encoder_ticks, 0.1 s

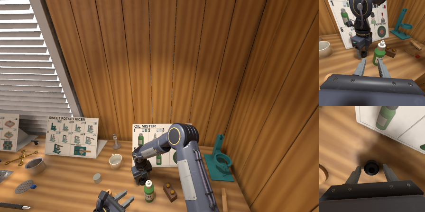R joints 0 54 7 89 143 -45 29, 523 -146 26, 0 1 -100, 7 -100 -1, 65. L joints 17 49 33 134 -21 -31 137, 403 -42 141, 45 -77 -46, -86 -51 2, 36. Torso joints 595. Base. Camera 57 -39 778, 80 -38 -46, -43 -90 0
2046,2668,2127,3057,3674,1537,2378,65,2237,2604,2419,3573,1809,1699,3601,36,595,0,0,2048

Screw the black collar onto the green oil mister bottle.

2045,2678,2122,3055,3670,1543,2385,65,2237,2604,2419,3573,1808,1698,3601,36,595,0,0,2048
